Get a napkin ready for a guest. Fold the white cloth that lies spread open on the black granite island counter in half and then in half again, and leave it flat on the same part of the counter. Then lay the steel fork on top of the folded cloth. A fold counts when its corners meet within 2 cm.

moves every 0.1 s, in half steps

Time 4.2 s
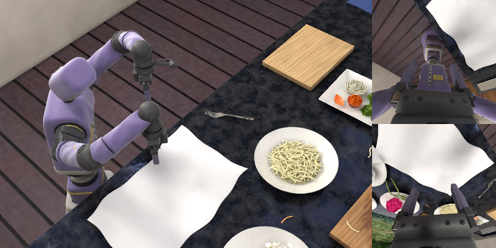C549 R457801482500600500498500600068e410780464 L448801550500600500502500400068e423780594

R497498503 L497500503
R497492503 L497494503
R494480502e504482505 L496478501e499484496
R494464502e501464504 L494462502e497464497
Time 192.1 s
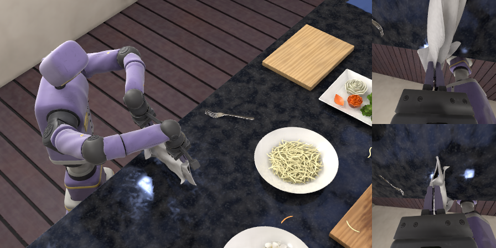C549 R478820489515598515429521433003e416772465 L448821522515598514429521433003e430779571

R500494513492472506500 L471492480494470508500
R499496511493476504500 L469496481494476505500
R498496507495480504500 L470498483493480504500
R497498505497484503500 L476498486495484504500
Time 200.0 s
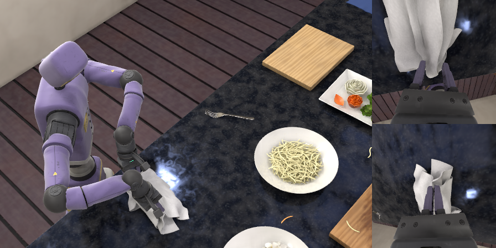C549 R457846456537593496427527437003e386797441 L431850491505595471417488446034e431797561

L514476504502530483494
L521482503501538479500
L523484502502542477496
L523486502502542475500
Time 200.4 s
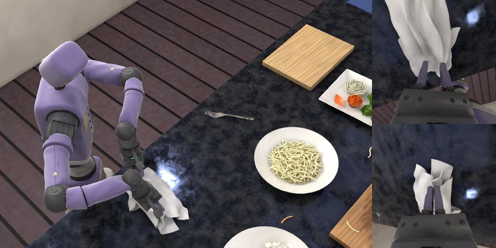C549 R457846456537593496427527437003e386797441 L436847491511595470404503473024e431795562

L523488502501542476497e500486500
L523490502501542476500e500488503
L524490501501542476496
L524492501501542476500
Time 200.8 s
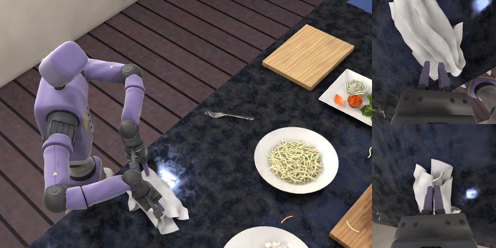C549 R457846456537593496427527437003e386797441 L442845491518592465402521506017e431793563

L523494502502542475497
L521496501502544475500
L521496501501544476500
L522498498501542476500
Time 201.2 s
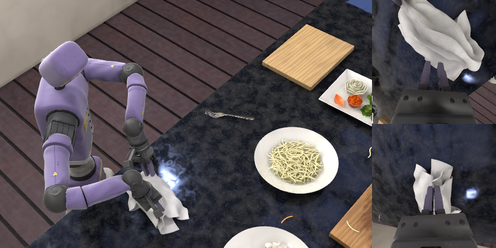C549 R457846456537593496427527437003e386797441 L448844491522589460416538538014e432793565

L522500495501542476496
L522502492501542476500
L522504489501542476500
L521506488501544476500
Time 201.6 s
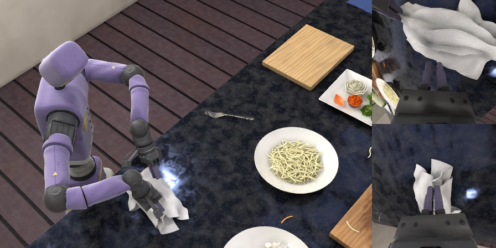C549 R457846456537593496427527437003e386797441 L453845488524585453441551562010e432795565

L520510486501542476497
L517524489501536479500
L512540493502528483500e494526487
L505550496500514490500
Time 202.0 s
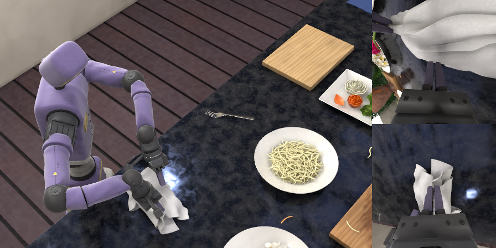C549 R457846456537593496427527437003e386797441 L457852485523582448466557575004e432800563

L498554501
L495546504
L495532504500500500500
L495516504
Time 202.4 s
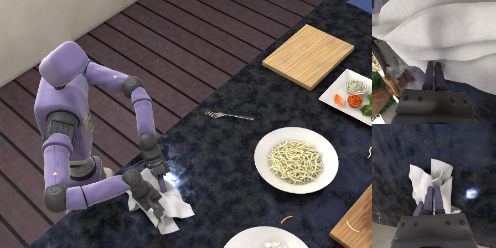C549 R457846456537593496427527437003e386797441 L458861485523582447466558575003e431806562

L495504504
hold
hold
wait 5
R507498515497498505500 L507504518501496502500
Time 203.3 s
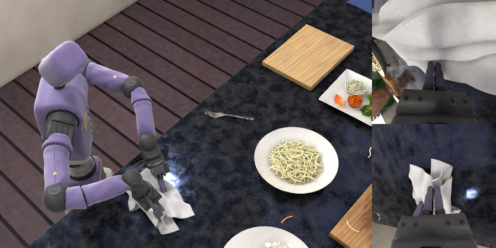C549 R457846456537593496427527437003e386797441 L458861485524582447467558575003e431807562

R516498528493494511500 L518504532504492502500
R524498542490492513500 L528504547504488502500
R530500548493490514500 L532504554504486502500
R529500551496490511500 L534504557505486503500
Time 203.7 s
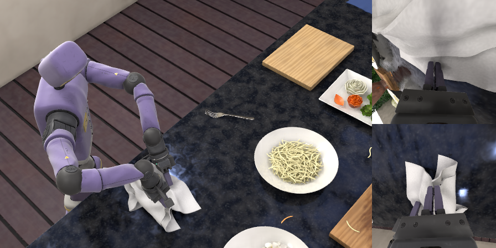C549 R463847464528596492429516432003e400781448 L464861493527583451460556573003e432806568

R528500550499490508500 L533504556505486503500
R527504548502488509500 L532504557504486502500
R525506546505488509500 L530504558504486502500
R524508548505490506500 L530504558504486502500
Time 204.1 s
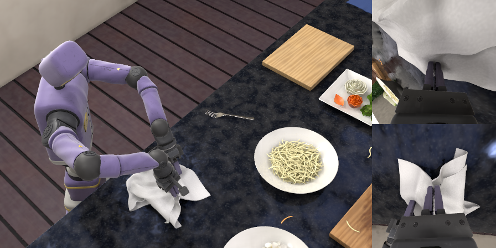C549 R470848474521598495434511426003e412778457 L471861505530585456452553570003e434805575

R524510548504490505500 L532504557503486503500
R522514549502488506500 L530504558503486503500e502496522
R521518547501488507500 L530504558504484502500
R519522542501490507500 L527504555504484502500
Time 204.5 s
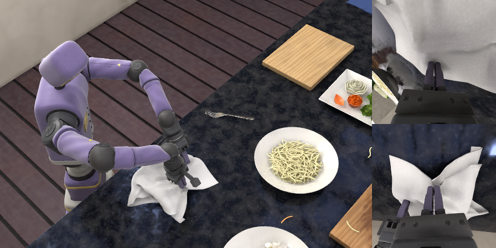C549 R476852485516599499440509421003e421780465 L479861517533586461444551566003e434804581

R516526538501492504500 L524504551501484502500
R510524534501492504500 L517504543501486502500
R506518526500494503500 L512504534501490502500
R501510514500496500500 L507504521
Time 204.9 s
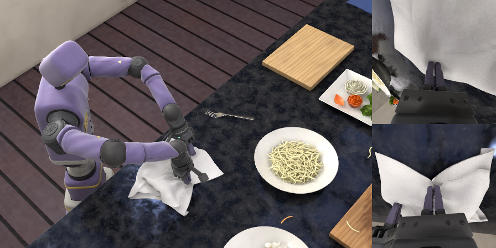C549 R479857492513599500444507417003e427784471 L484861525536586465438550560003e434804586

R498502504500498500500
hold
hold
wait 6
R496498501500500500515
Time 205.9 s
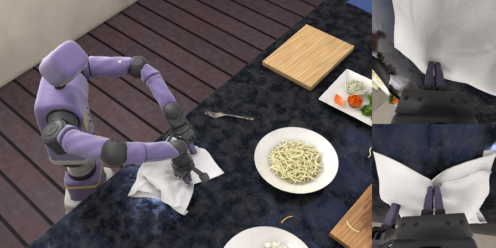C549 R479858492512599500445507417003e427785472 L484861526536586465438550560003e434804586

R496498501500500500514
hold
hold
R497496503500500500518
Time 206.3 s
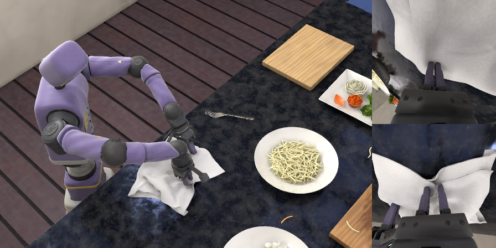C549 R479858492512599500445507417017e427785471 L484861526536586465438550560003e434804586

R496490501
R492478499499500498524 L495500504500498500506
R485458497 L495492504
R471440496 L495472509501500502521
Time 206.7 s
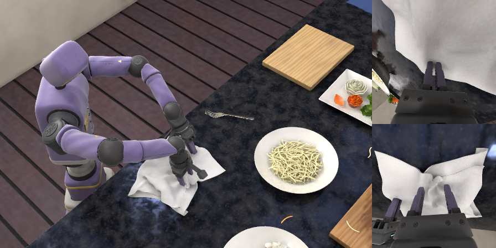C549 R477851491513599500445507417041e425781470 L484860527536587466437550560013e434803586

R451428494e462466467 L490444519
R434426489 L483430532500500500520
R423434486 L477428548
R437456490500500503500 L482446544
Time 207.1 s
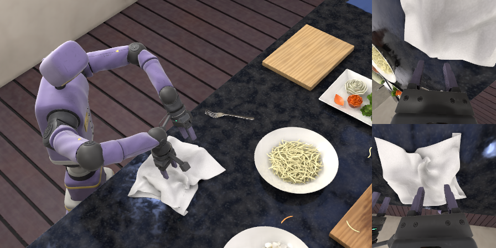C549 R463836489514599500445508417041e413773460 L481846534536587466438550560041e433795595

R469480497 L491476523
hold
R498500501 L498500501
hold
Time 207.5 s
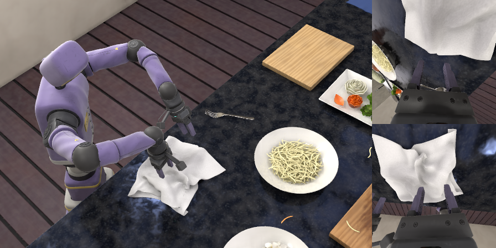C549 R462835488512599500445507417041e410772459 L481845536536587466437549560041e432794598

hold
R493496495
R492494484496498498500
R491490471493498498500
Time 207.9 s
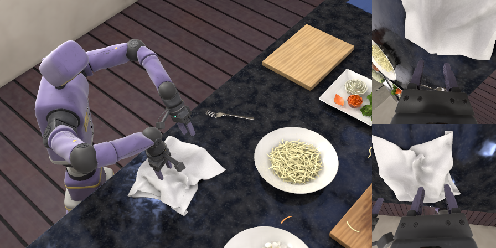C549 R461834485513599498446506416041e409772458 L481844536536587466437550560041e432794598

R488486461493498498500e482494491
R480486451492498499500e475490489
R474486444492498499500e470492486
R469486440492496499500e465496482
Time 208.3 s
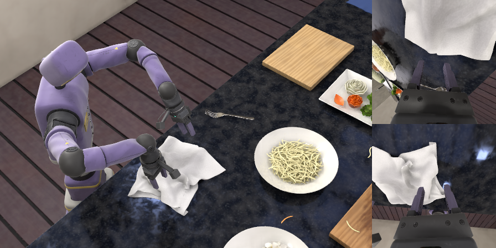C549 R457832474514599493447502415041e402771454 L481844536536587466437550560041e432794598

R465488438491494502500e461502481
R457494439493492504500e458506480
R451502447497490505500e455512477
R449508457499486506500e455520477
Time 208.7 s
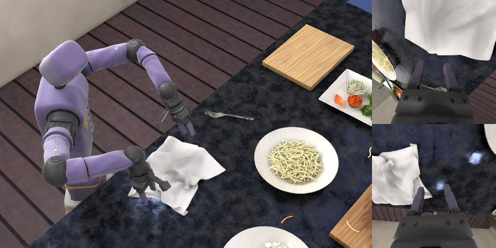C549 R448831461512599492453498412041e390773448 L481844536536587466437550560041e432794598

R448516468502482506500e459528479
R449524482506476508500
R455530499509470508500e472544482
R460536515511464507500e480552483
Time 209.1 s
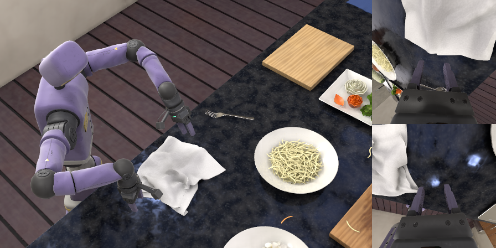C549 R438838458508600500472503404041e381781443 L481844536536587466437549560041e432794598

R467536530512456505500e490558485
R475534542512450505500e503564487
R482530551511446504500e512564490
R490524557510444500500e525552495
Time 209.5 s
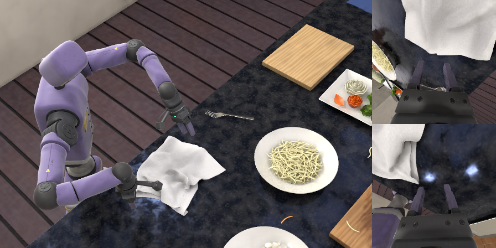C549 R434845468503599512511511401041e380793441 L481844536536587466437550560041e432794598

R496518561507440499500
R497510559503440497500
R496506555502440496500e541536505
R498502551499440496500e542522507
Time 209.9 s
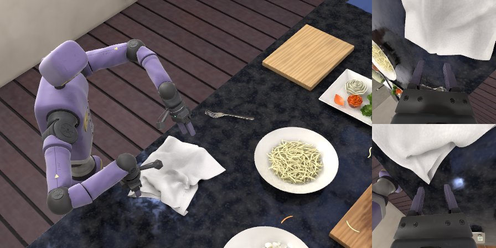C549 R434848480499599514555512417041e387801442 L481844536536587466437550560041e432794598

R499498543495444494500e545506510
R499494537492450494500e543498511
R500492528491454495500e536498509
R498492523492458496500e532498510
